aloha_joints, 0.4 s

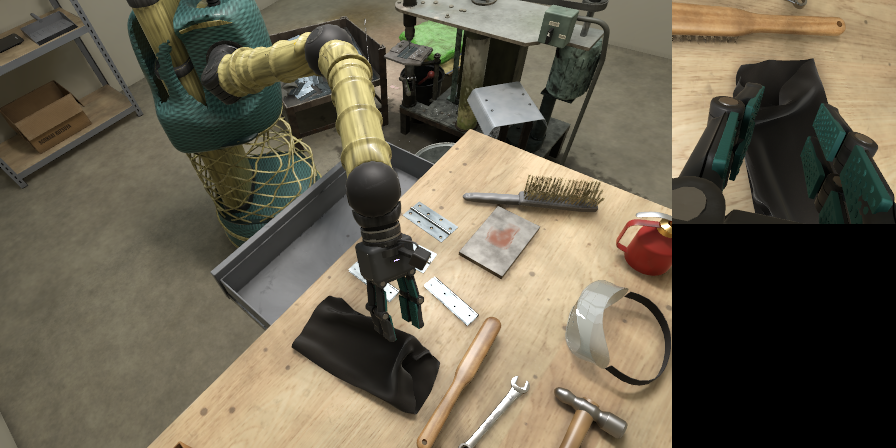R joints 121 33 -90 54 -118 56 -27, 503 -1158 1004, 8 -57 -82, -88 -43 21, 44. Torso joints 408. Camera 469 -1481 1673, -7 63 -77, 99 -4 -13
[2.118, 0.569, -1.570, 0.941, -2.057, 0.982, -0.480, 0.39, 0.408]

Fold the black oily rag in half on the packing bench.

[2.196, 0.571, -1.552, 0.996, -2.111, 1.045, -0.825, 0.42, 0.408]
